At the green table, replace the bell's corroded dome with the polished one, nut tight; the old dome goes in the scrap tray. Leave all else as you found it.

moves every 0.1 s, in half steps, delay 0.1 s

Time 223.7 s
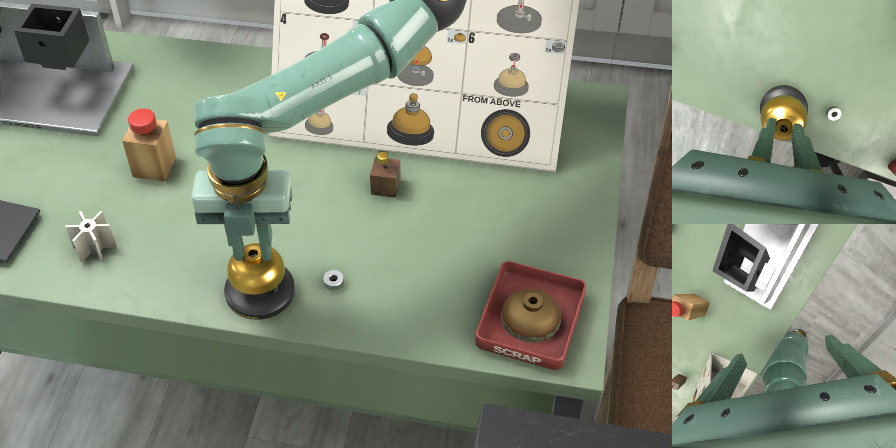C549 R408718593500600499448501585110e404640661 L462760467500600500600500493023e519695511

L503502499
L504504500
hold
L502500501
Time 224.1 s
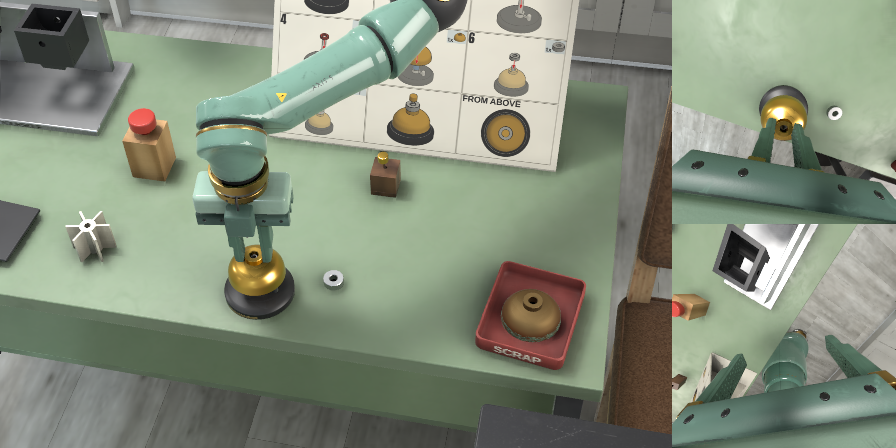C549 R408718593500600499448501585110e404640661 L462760467500600499600500492023e519695511

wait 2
L502504501
L502510501
L502516501
L501518503
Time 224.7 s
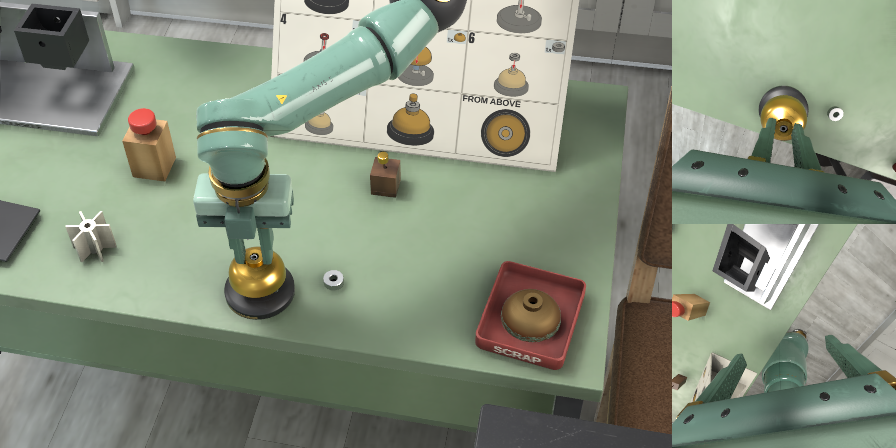C549 R408718593500600499448501585110e404640662 L462762467500600499600500492023e519695511

L501514503
L500510500500500500519
hold
hold
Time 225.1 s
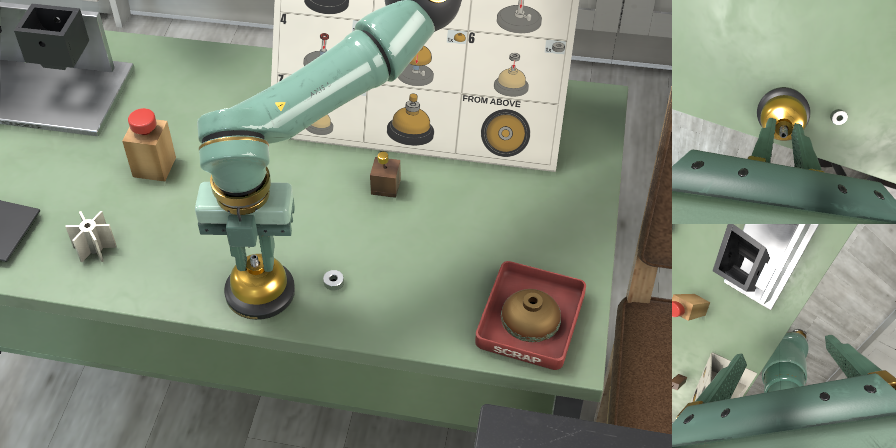C549 R408718593500600499448501585110e404640661 L462765467500600499600500493029e518696512

hold
hold
hold
L502482501
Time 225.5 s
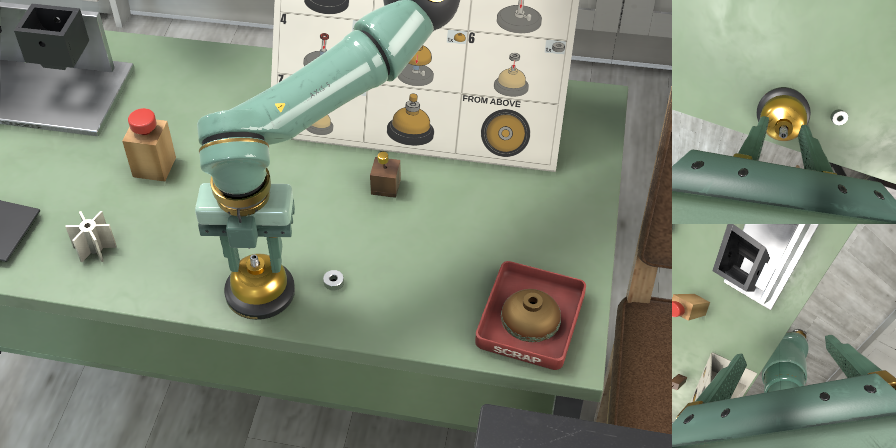C549 R408718593500600499448501585110e404640661 L462766467500600499600500493042e517696512

L502466501
L509458501500496500500
L515456503500490500500
L525466502500480500500
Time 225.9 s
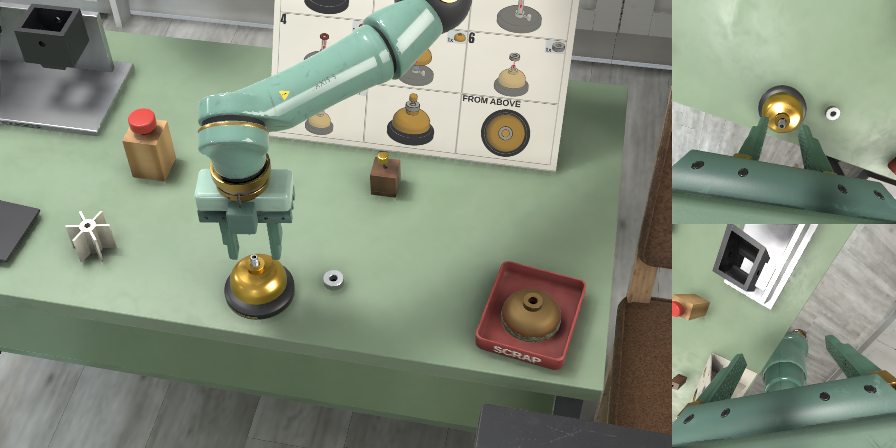C549 R408718593500600499448501585110e404640661 L463760468499600499600500494042e521695511

L536484504503470499500
L542494505503466499500
L543498504500466500500
L543500504500464500500
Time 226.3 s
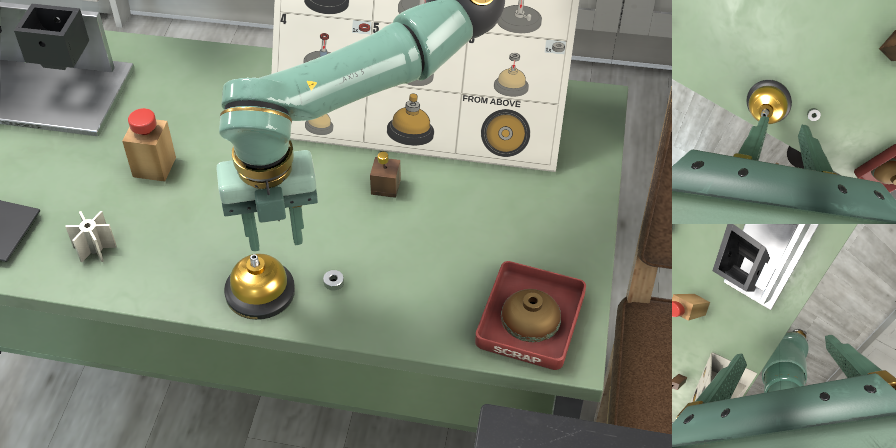C549 R408718593500600499448501585110e404640662 L470755468500600499599500514042e530696509

L544504505500464500500
L543508504500464500500
L541516503502466501500
L538530503502470501500
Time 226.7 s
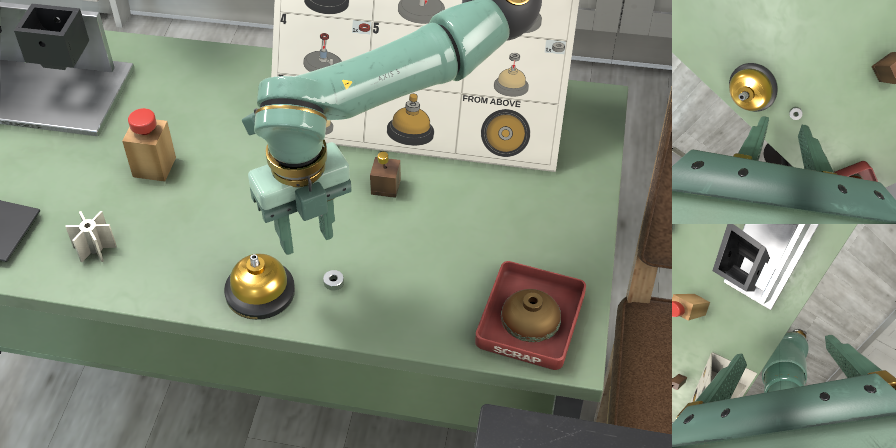C549 R408718593500600499448501585110e404640662 L480756469500600498590501543042e540697508

L534542503501474498500
L522544502501482498500
L509540504500492500500
L503530502
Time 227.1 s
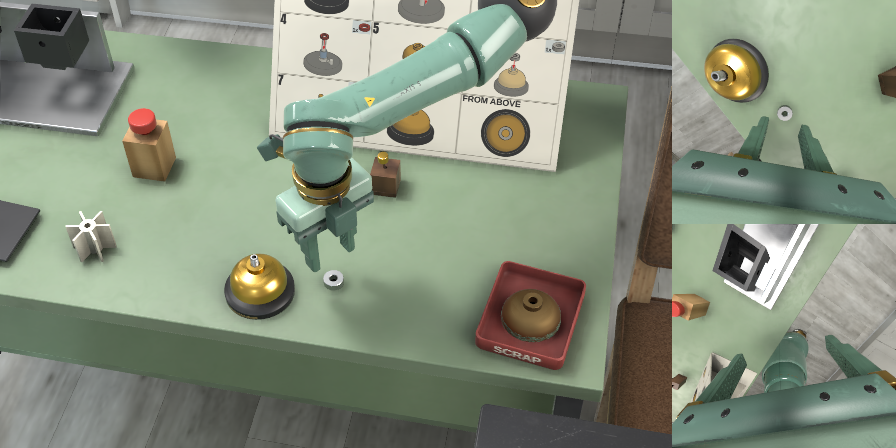C549 R408718593500600499448501585110e404640662 L486765469500600500582500558042e545699509

L502520504
L501510503
L500504500
hold
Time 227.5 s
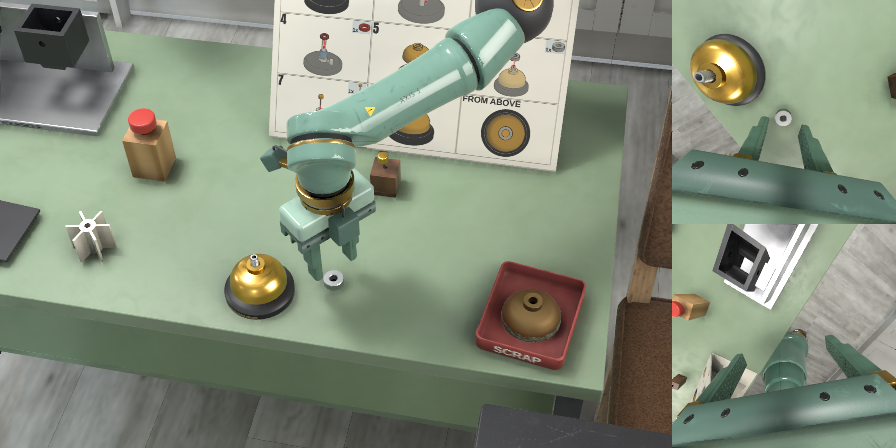C549 R408718593500600499448501585110e404640661 L486769470500600499581500558042e545701511

L502500501
hold
L500498500
hold
L499500502
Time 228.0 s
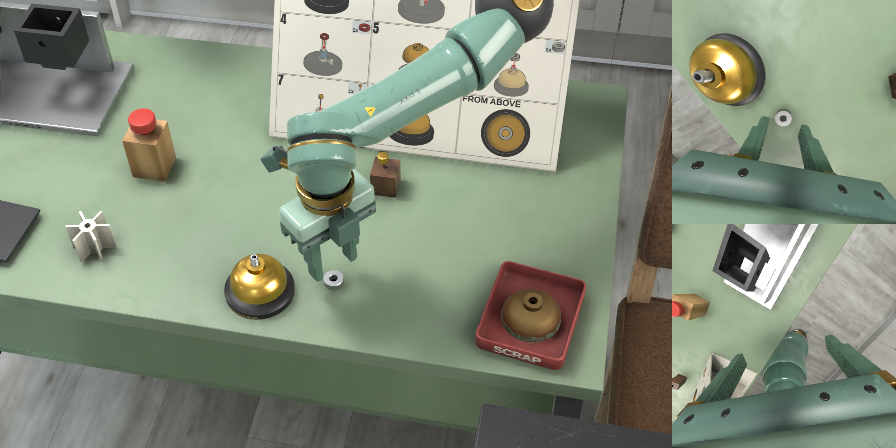C549 R408718593500600499448501585110e404640661 L486769470500600499582500558042e544701511

hold
hold
L500508500
L500518500
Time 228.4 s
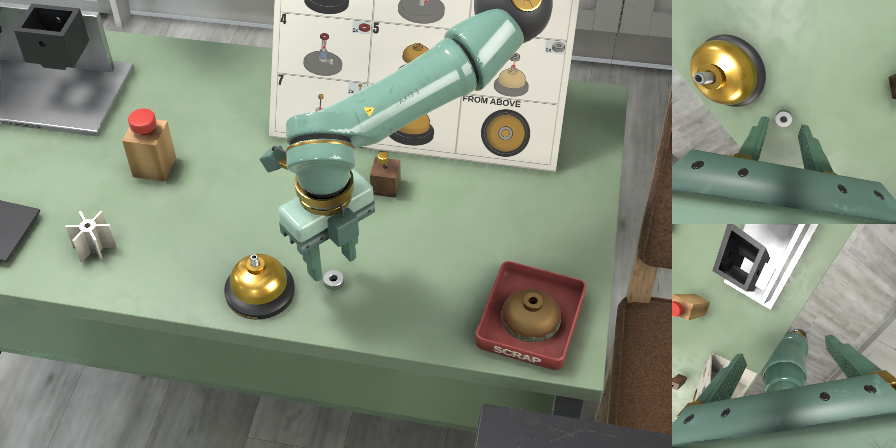C549 R408718593500600499448501585110e404640661 L486770470500600499582500558042e544701511

L499526502
L499528502
L499524502
L500514500
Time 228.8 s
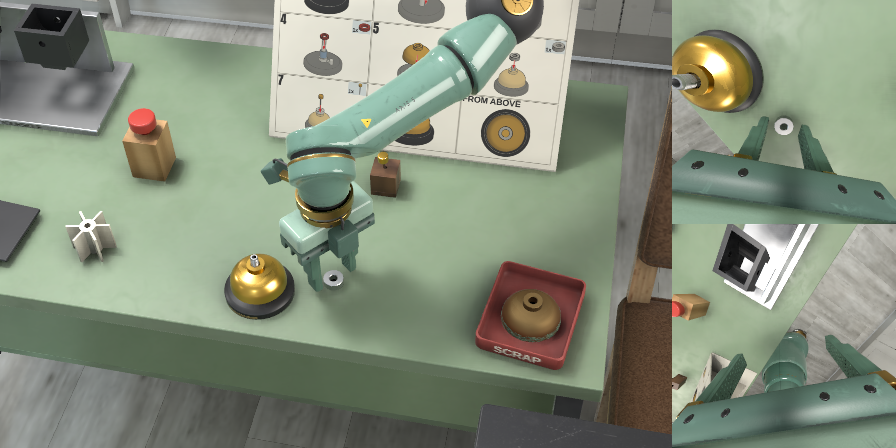C549 R408718593500600499448501585110e404640661 L486776470500600499582500558042e542703512

L500506500
hold
hold
L502500501500500500479
L502500501
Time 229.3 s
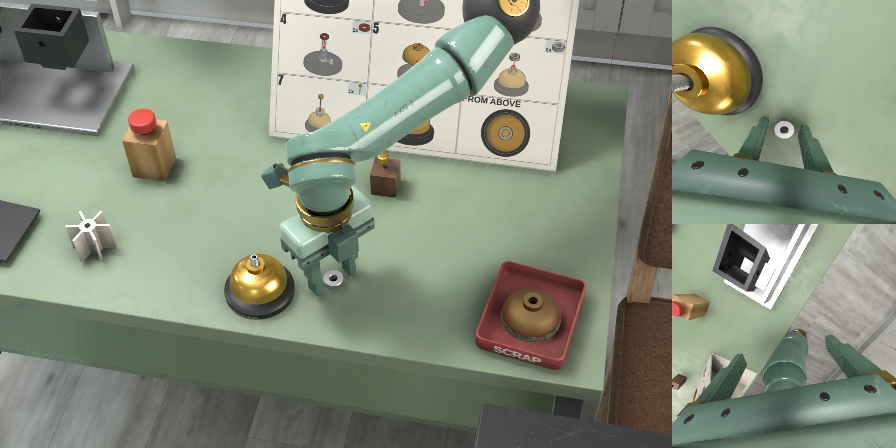C549 R408718593500600499448501585110e404640661 L486777470500600499582500558042e541703513

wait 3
L500498500500500500495
hold
hold
L499486502
L499472502
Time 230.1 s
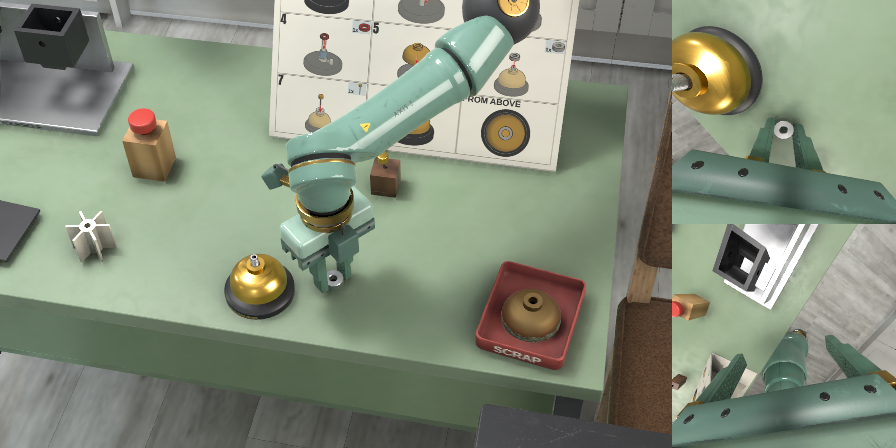C549 R408718593500600499448501585110e404640661 L486777470500600499582500558026e541703513

L500462500
L501458498
L500466500
L500478500
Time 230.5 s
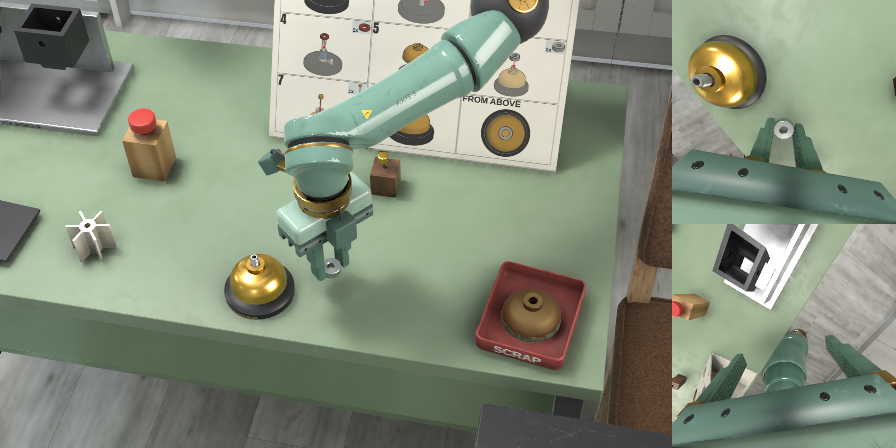C549 R408718593500600499448501585110e404640661 L486770470500600499582500558026e544701511

L500486500
L500492500
L502496501
hold
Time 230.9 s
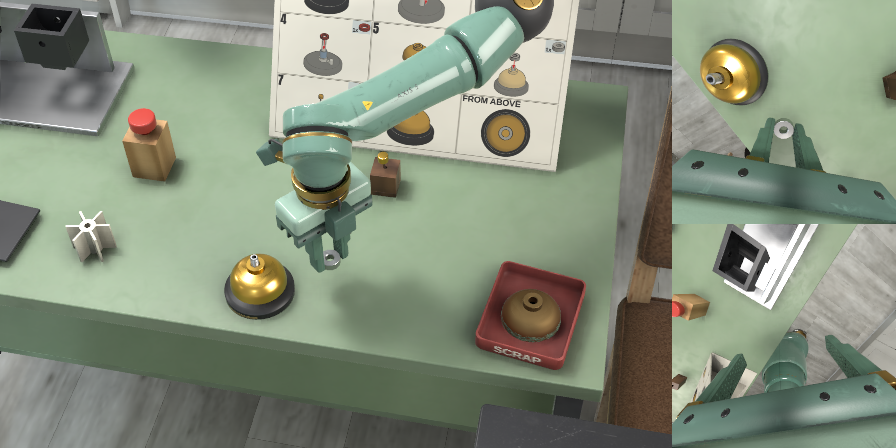C549 R408718593500600499448501585110e404640661 L486766470500600499582500558026e544700510

hold
hold
L498484499
L494468498500502500500
L479456496500512500500
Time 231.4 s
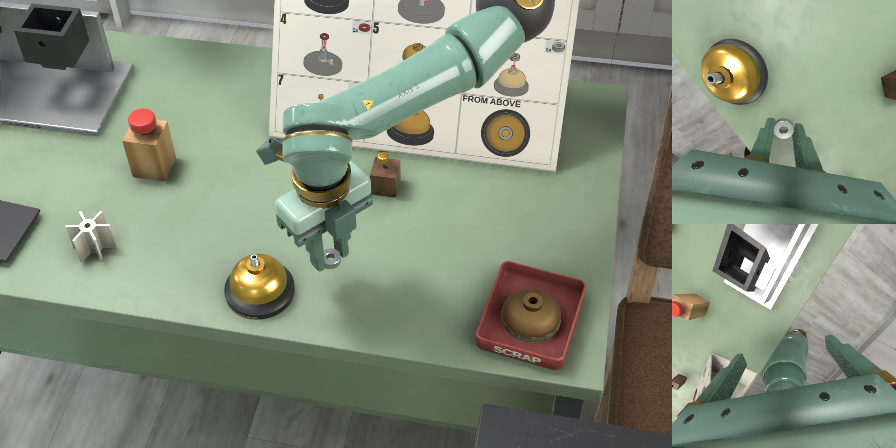C549 R408718593500600499448501585110e404640661 L486765470500600499582500558026e545699510

L460454491500522500500
L445468493500530500500
L437484495500534500500
L436494497500536500500
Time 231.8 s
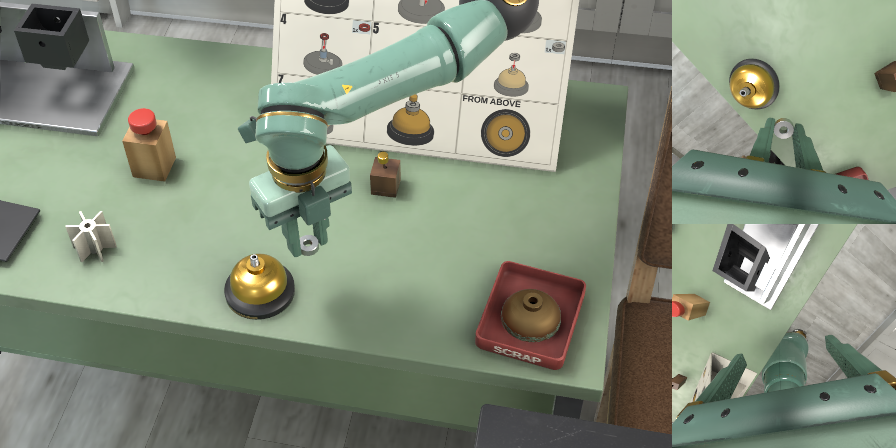C549 R408718593500600499448501585110e404640661 L478757468500600499589500545026e538697508

L438496496499534502500
L452500497497526501500
L466504497497518501500
L481508500499510502500
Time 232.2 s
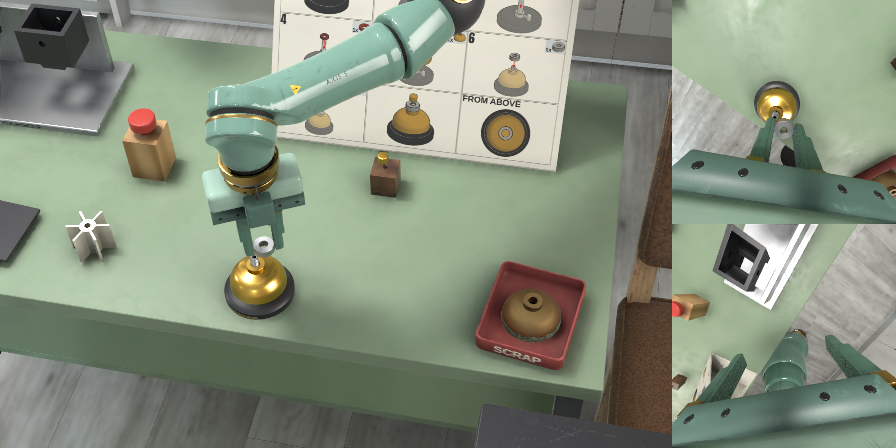C549 R408718593500600499448501585110e404640661 L465756467500600499598500522026e523695510

L493510500499504502500
L500508500500502500500
L499504502
L499502502
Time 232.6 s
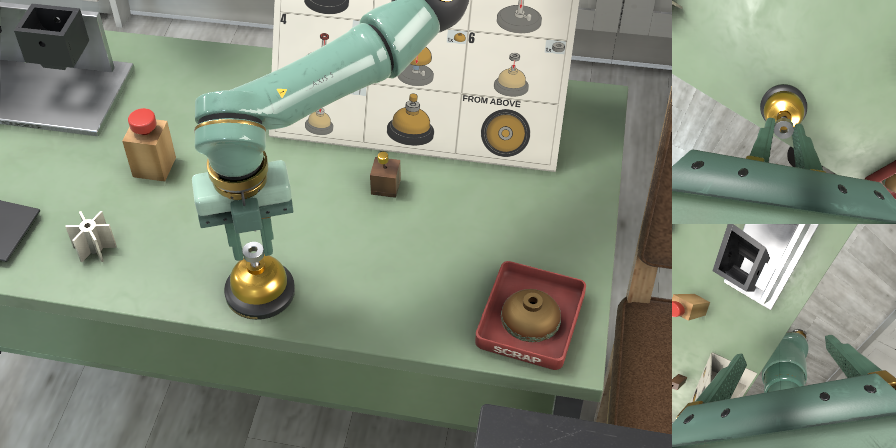C549 R408718593500600499448501585110e404640661 L462758467500600499599500517026e520695510

hold
hold
hold
hold
L502504501
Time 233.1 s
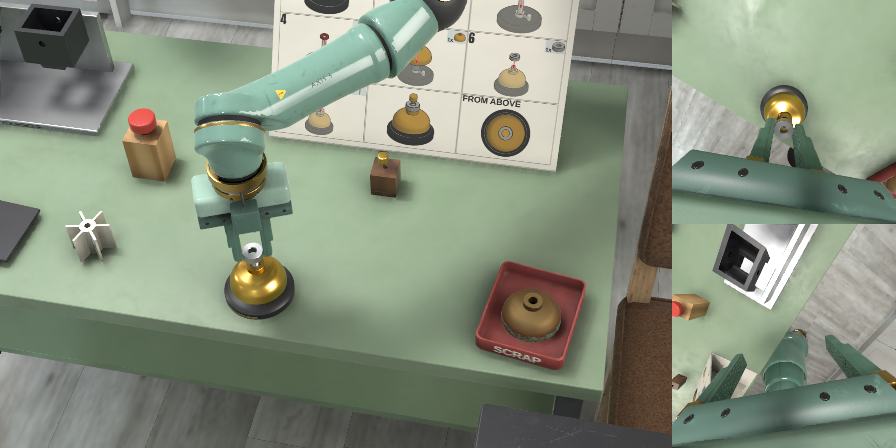C549 R408718593500600499448501585110e404640661 L462759467500600499599500517026e519695511

L503506502
L503506502
L502504501500498500500
L501502498500484500500
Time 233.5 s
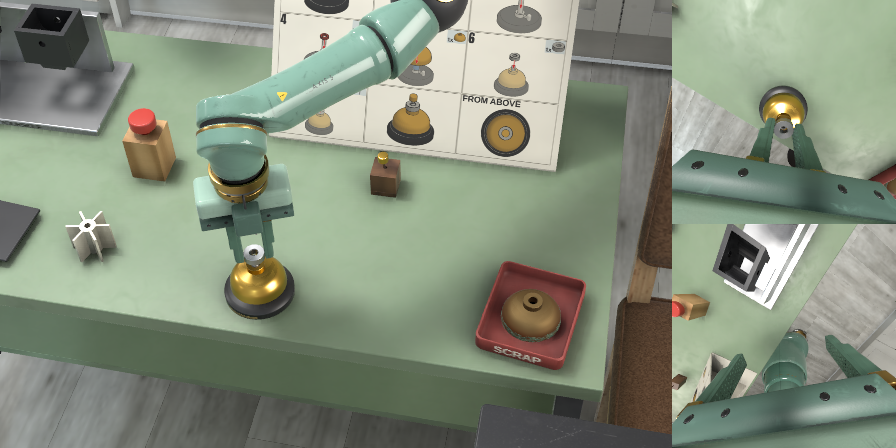C549 R408718593500600499448501585110e404640662 L462760468500600499599500517026e520695511

L501502498500470500500
L503500499500466500500
L504498500498464499500
L504498500498464499500
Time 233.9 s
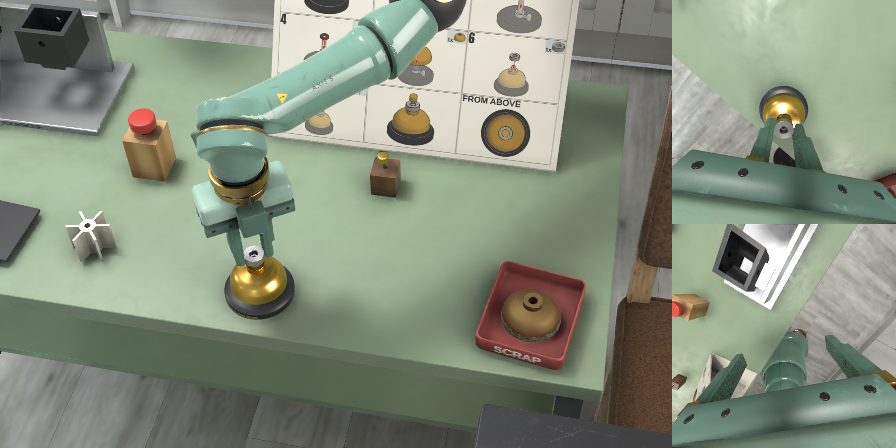C549 R408718593500600499448501585110e404640662 L462760468500600500594501534026e519696511

L504498500500464500500
L503498502500464500500
L502500501501464498500
L502500501501464498500
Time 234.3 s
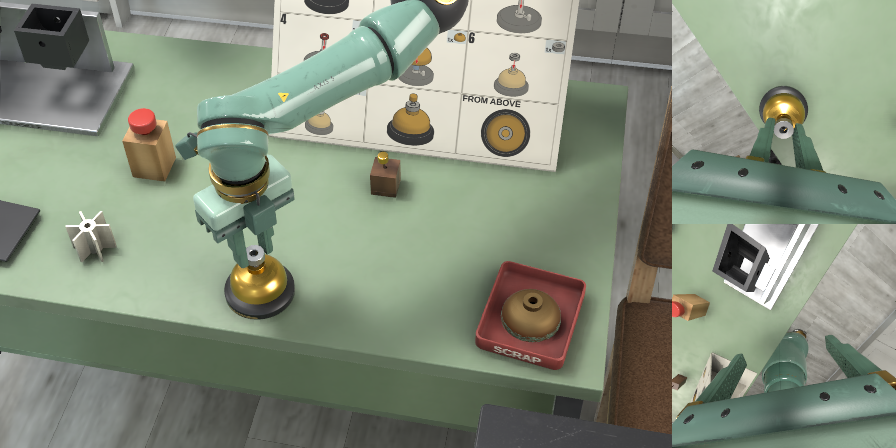C549 R408718593500600499448501585110e404640662 L462760468499600499581501559026e520696511

L502498501498466499500
L502498501498480499500
L503500499
L504502500
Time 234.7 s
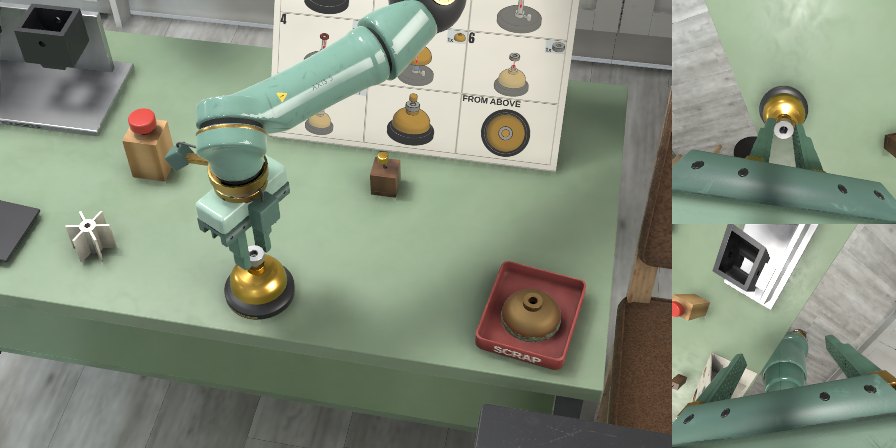C549 R408718593500600499448501585110e404640661 L462760468500600499565501576026e519696512

L504504500
hold
hold
hold
L503506502501500498490
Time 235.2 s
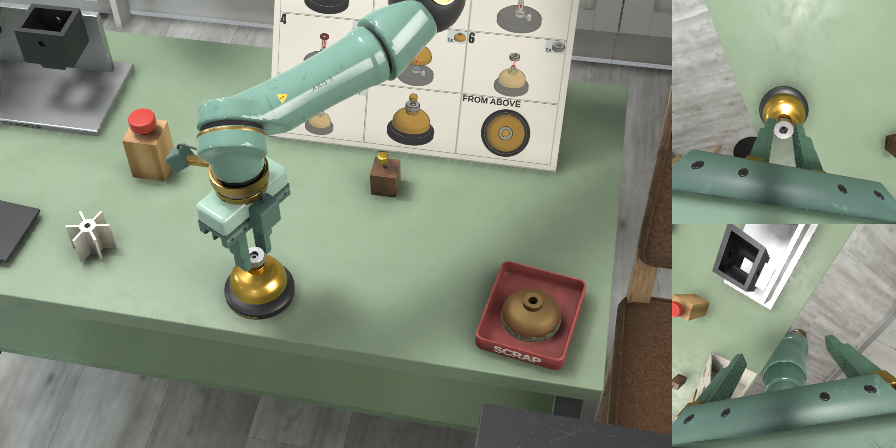C549 R408718593500600499448501585110e404640662 L462761468500600499565501576026e519696512

L504510500
L504510500
L504510500500508500500
L504510500500546500500
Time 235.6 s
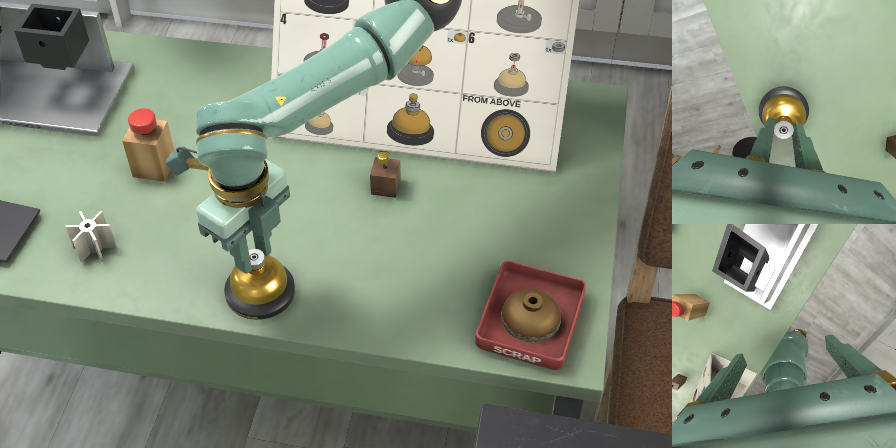C549 R408718593500600499448501585110e404640661 L462762467500600499566500576026e518696512

L504510500498588499500
L504510500498606499500
L504510500500612500500
L504510500501612498500
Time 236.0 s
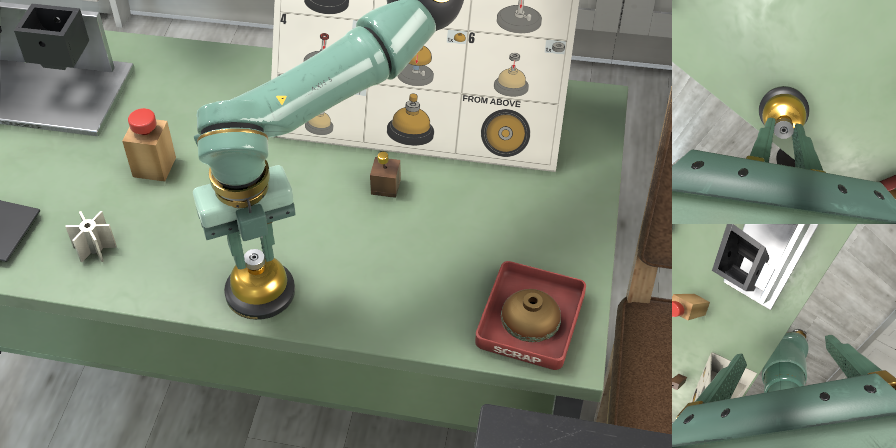C549 R408718593500600499448501585110e404640661 L462762468499600499598501522026e518696512

L504510500501612498500
L504510500500610500500
L504510500498612499500
L504510500499612497500
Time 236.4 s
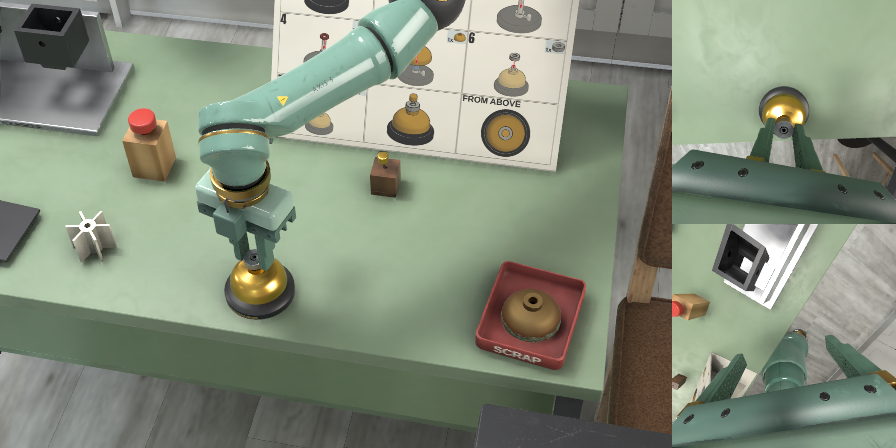C549 R408718593500600499448501585110e404640661 L462762467498600499581501442026e519695511

L503510499501612498500
L502510501501612498500
L502510501498612499500
L502508501500610500500
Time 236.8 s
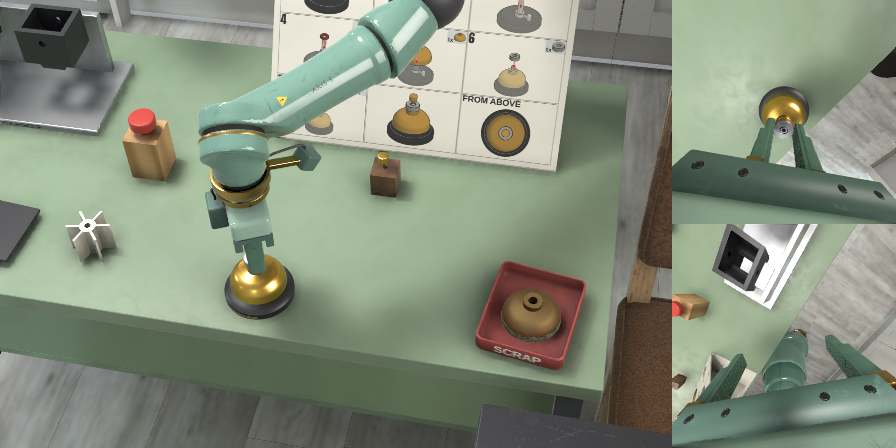C549 R408718593500600499448501585110e404640661 L463762467499600500511501401026e519695511

L502508501500610500500e500494496
L502508501498612499500e500494496
L502510501498612499500e499500497
L501510503500612500500
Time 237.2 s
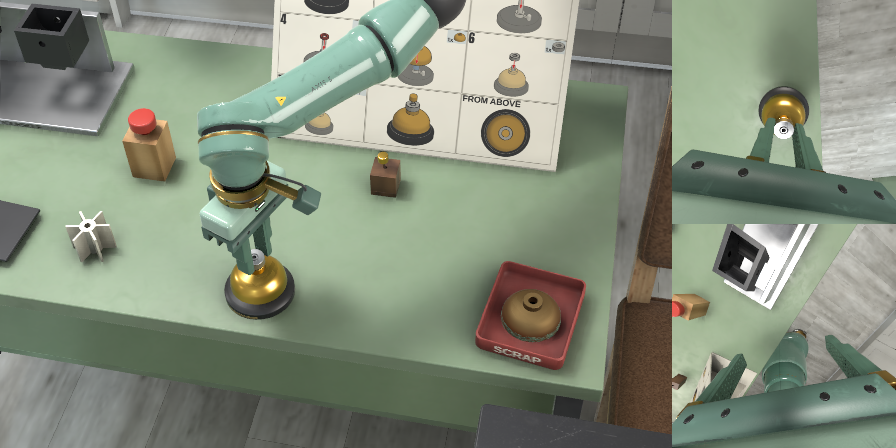C549 R408718593500600499448501585110e404639661 L462762467499600501434500425026e519693510

L501510503500610500500
L501510503500612500500
L502508504500612500500
L502508504500612500500
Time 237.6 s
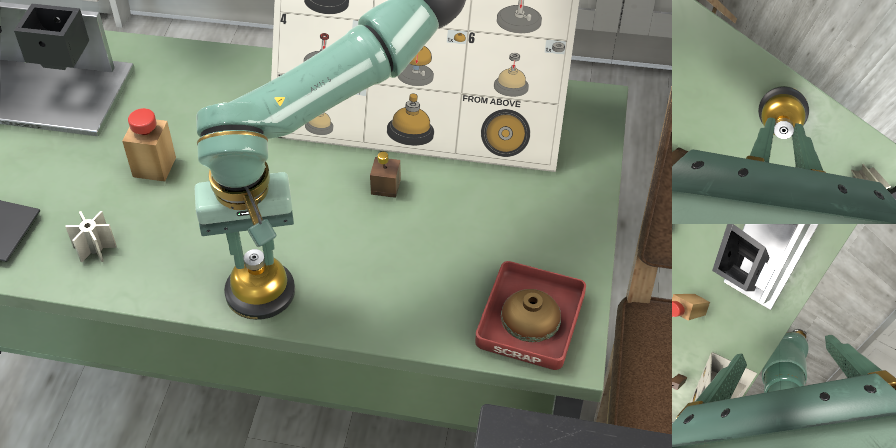C549 R408718593500600499448501585110e404640661 L462762467500600501401500488026e519693510

L502510504500612500500
L502510504500612500500
L504510505501608498500
L505508503501588498500
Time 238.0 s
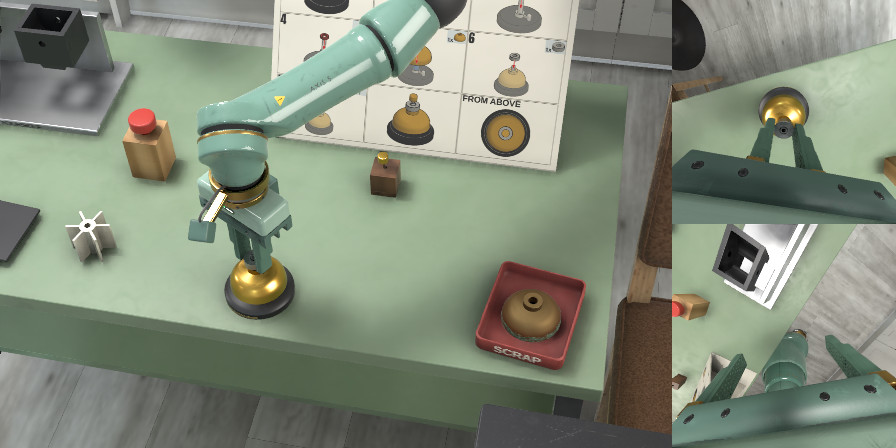C549 R408718593500600499448501585110e404640662 L462762467500600500432500573026e519693509

L505508503501566498514
L505506503501538498510
L505504503
L500496500
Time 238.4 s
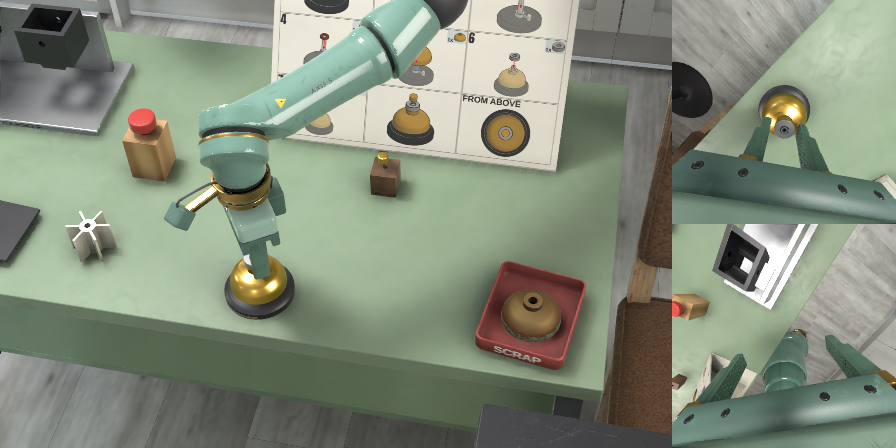C549 R408718593500600499448501585110e404640662 L462763467501600500466500594036e519693509

hold
hold
hold
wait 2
L499498502500454500500
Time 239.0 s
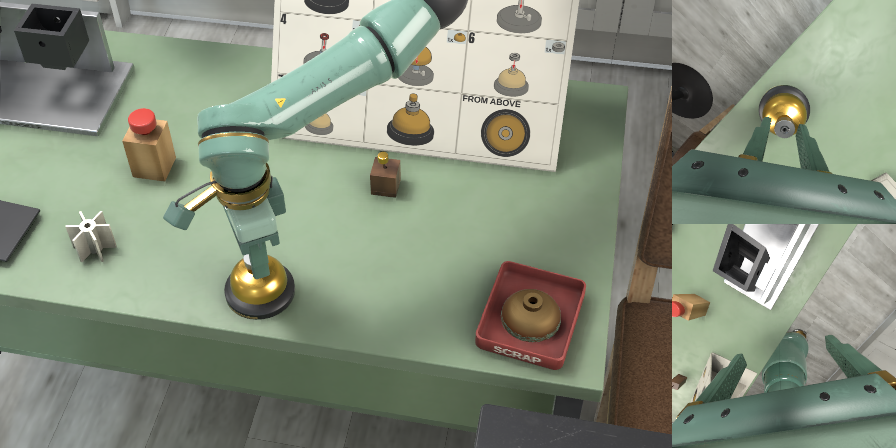C549 R408718593500600499448501585110e404640662 L462763467501600500467500594036e519693509

L499498502500408500500
L500500500500394500500
L500500500500394500500
L499500502498394499500
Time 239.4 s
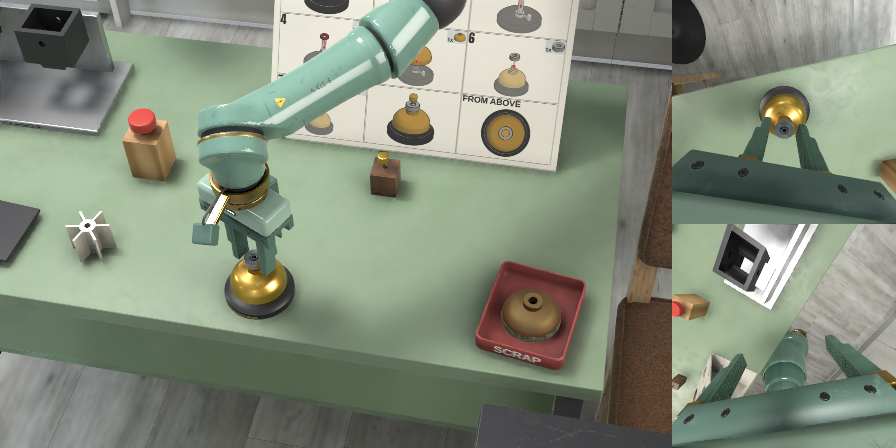C549 R408718593500600499448501585110e404640662 L462763467501600501416500555036e519693510

L501500503498394499500e501498498
L502500501500392500500
L501498498500392500500
L500500500500394500500
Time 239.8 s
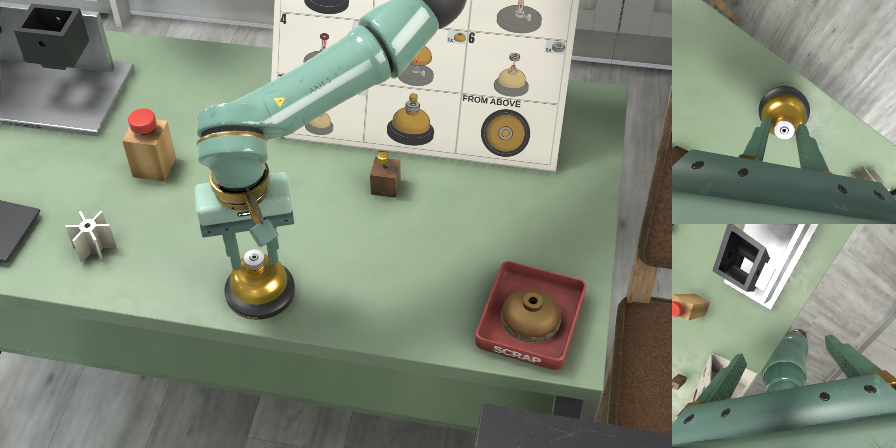C549 R408718593500600499448501585110e404640662 L462763467500600501401500486036e519693510

L500500500500392500500
L502500501500392500500
L502498501500392500500
L502498501500392500500
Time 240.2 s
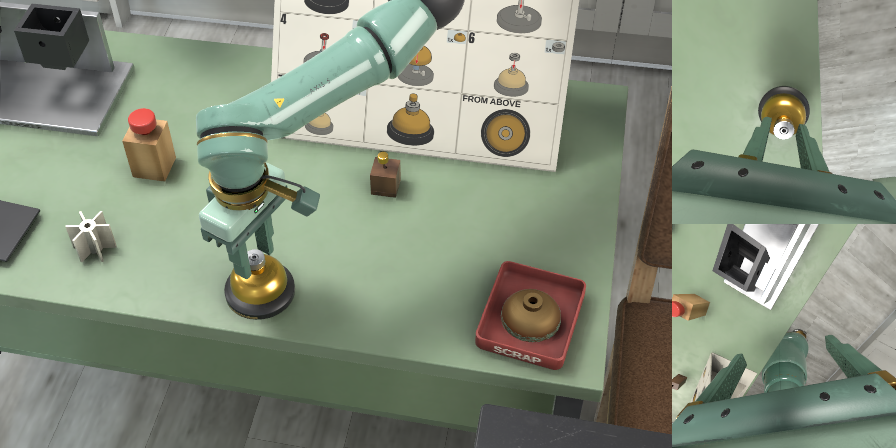C549 R408718593500600499448501585110e404640661 L462763467499600501451500413036e519694510

L500498500500392500500
L499498502500392500500
L499498502500394500500
L499500502500394500500
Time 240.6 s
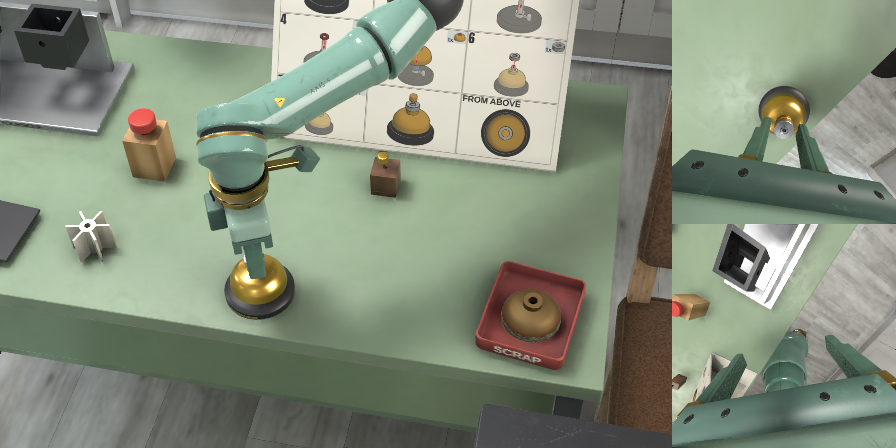C549 R408718593500600499448501585110e404640661 L462763467499600500531500405036e518695511

L500500500500394500500e499498497
L500498500500392500500
L500498500500392500500
L501498503500394500500
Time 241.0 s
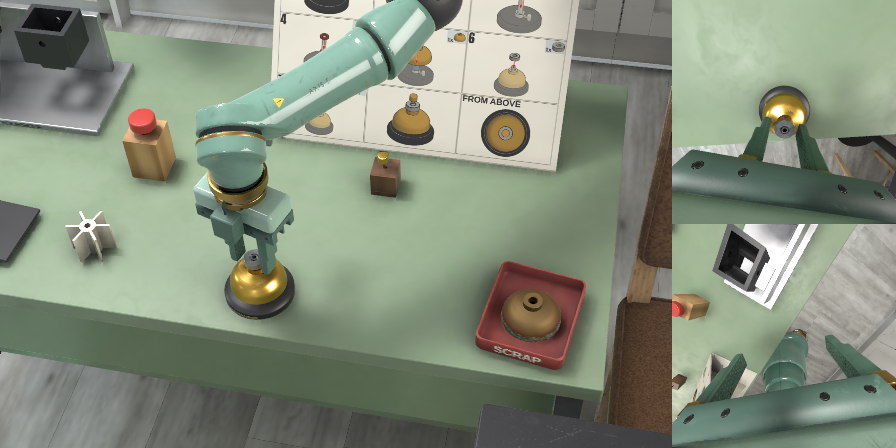C549 R408718593500600499448501585110e404640662 L462763467499600499591500458036e518695511

L502498501500392500500
L502500501500394500500
L502500501500392500500
L500500500500392500500
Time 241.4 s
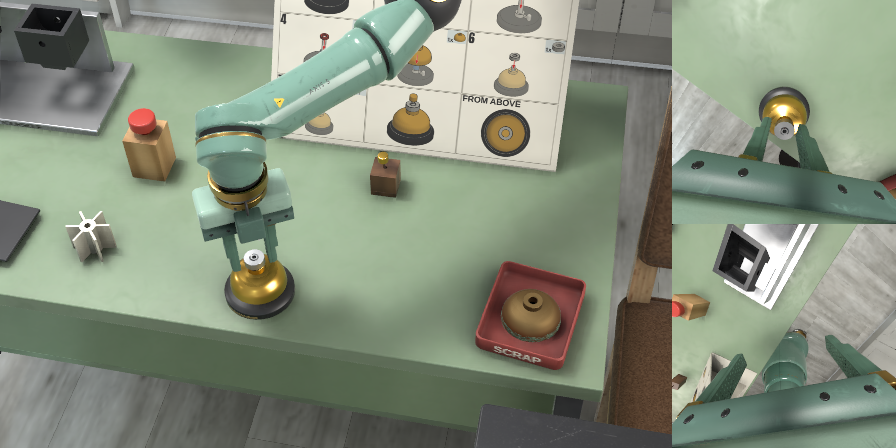C549 R408718593500600499448501585110e404640662 L462763468500600499593500537036e518696512

L500500500499400502500
L500500500500438500500
L500498500500480500500
hold
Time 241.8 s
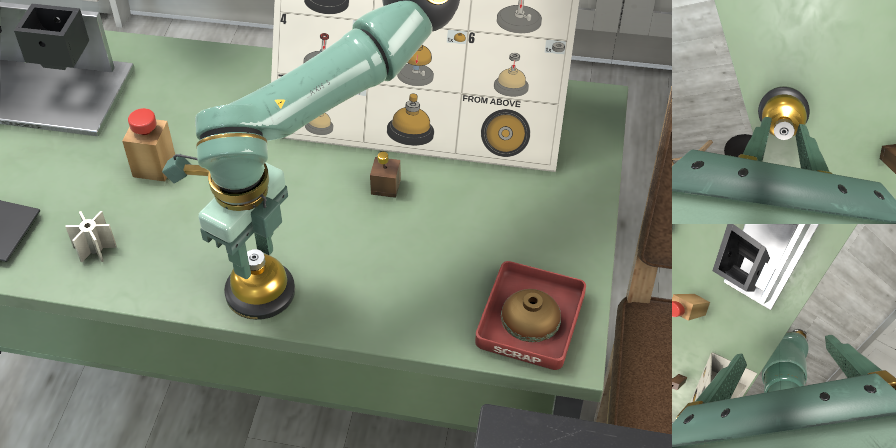C549 R408718593500600499448501585110e404640662 L462763467501600500557500582036e517696512

L502500501498500499464
hold
hold
hold
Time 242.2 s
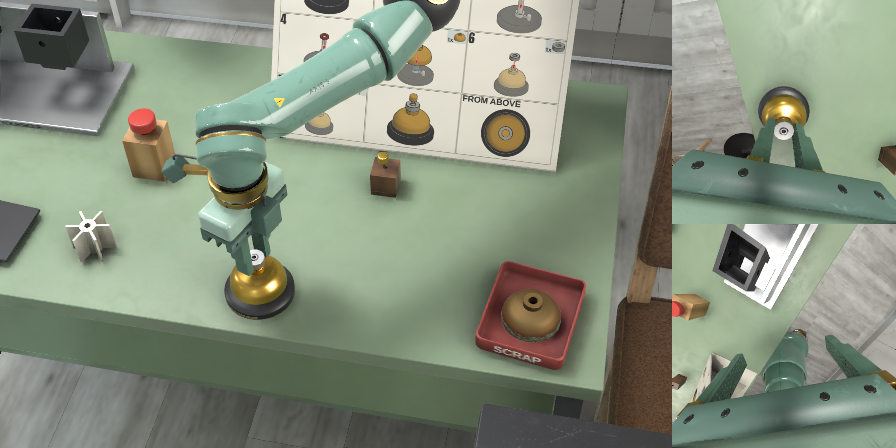C549 R408718593500600499448501585110e404640661 L462763467501600499556500583025e517697512

L500500500502508501500
L500500500502548501500
L501502498500588500500
L501502498500606500500
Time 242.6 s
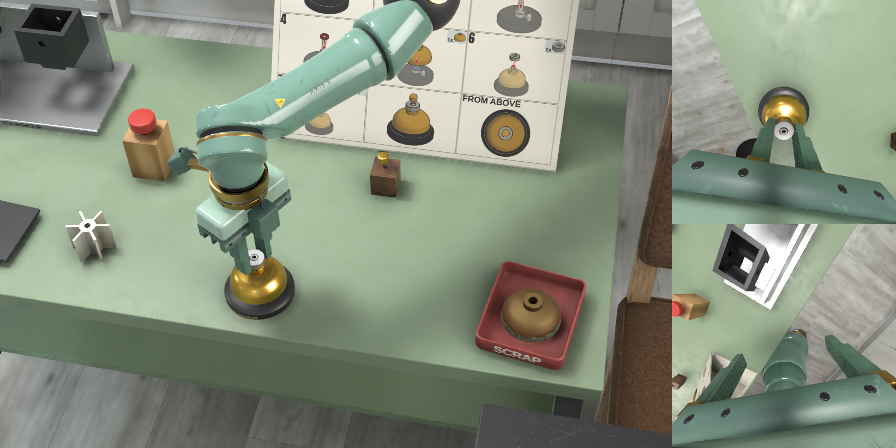C549 R408718593500600499448501585110e404640661 L462763467500600499575500566025e517696512

L502504501500610500500
L500504500500610500500
L500504500500610500500
L500504500500610500500
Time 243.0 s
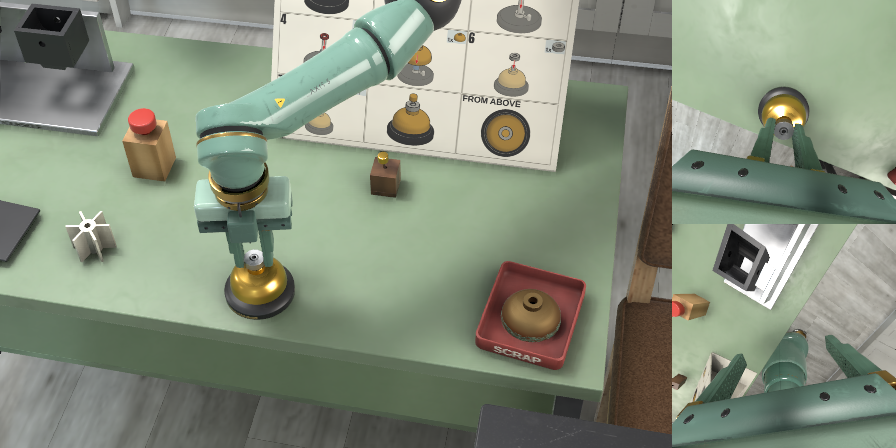C549 R408718593500600499448501585110e404640661 L462763468500600499599500489025e518696512

L498504499500608500500e502492494
L498504499500608500500
L498506499500610500500
L498506499500610500500
